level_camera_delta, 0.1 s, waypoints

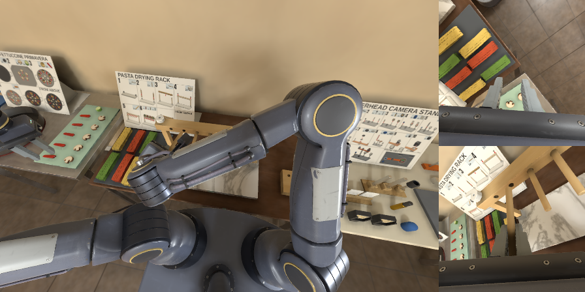R -160 438 276, -16 66 73, 78 54 -32, 11. L -551 429 260, 0 100 0, -80 0 -60, 30. Base. Camera 732, 0 83 56, 100 0 0

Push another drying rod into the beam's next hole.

R500541517506486492489 L500500500501500500500 B500500500
